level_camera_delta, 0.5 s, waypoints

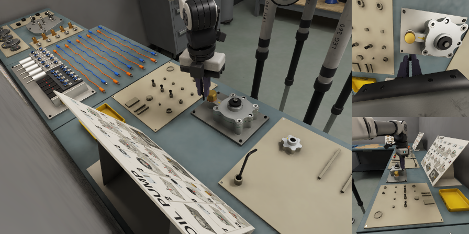R 27 431 522, 0 100 0, 89 0 -46, 9. Base. Camera 527, -9 71 70, 99 13 0

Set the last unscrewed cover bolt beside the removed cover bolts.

R453511542500566500497
